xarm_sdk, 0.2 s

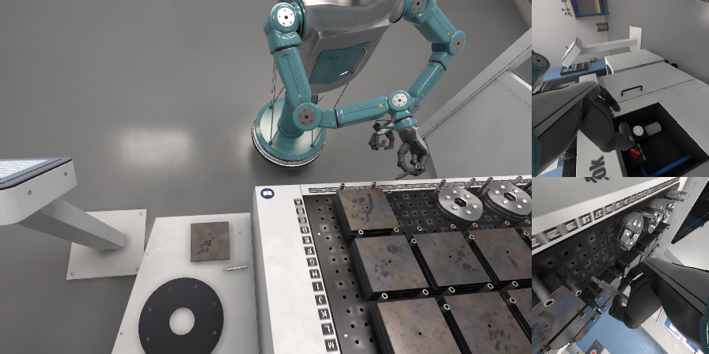R 653 -20 443, 77 -63 -10, 60 77 -19, 2, tips 18 34 107, 20 57 107, 6 45 63. L 458 164 117, 80 -17 -57, 21 98 0, 15, tips 17 -26 106, 17 -68 108, 6 -44 74. Base. Camera 797 -618 1217, -32 21 -92, 33 94 10
right.set_servo_cartesian([653.3, -20.2, 443.3, -118.2, 77.5, -156.8])
right.set_gripper_position(15)
right.move_thumb(18.1, 34.1, 106.6)
right.move_index(19.5, 56.9, 107.4)
right.move_middle(6.5, 44.7, 62.7)
left.set_servo_cartesian([457.9, 163.6, 116.9, -179.7, 54.9, 168.0])
left.set_gripper_position(134)
left.move_thumb(16.8, -25.8, 106.1)
left.move_index(17.3, -68.2, 107.6)
left.move_middle(6.3, -43.6, 74.2)
base.move(0.0, 0.0, 0.0)

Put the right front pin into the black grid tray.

right.set_servo_cartesian([663.6, -21.6, 415.1, -112.4, 78.8, -150.6])
right.set_gripper_position(0)
right.move_thumb(17.8, 41.3, 103.5)
right.move_index(20.5, 48.9, 102.3)
left.set_servo_cartesian([458.2, 163.4, 117.0, -179.7, 54.9, 168.0])
left.set_gripper_position(139)
left.move_thumb(16.5, -24.9, 106.5)
left.move_index(17.6, -67.3, 107.6)
left.move_middle(6.3, -43.7, 73.5)
base.move(0.0, -0.1, 0.0)
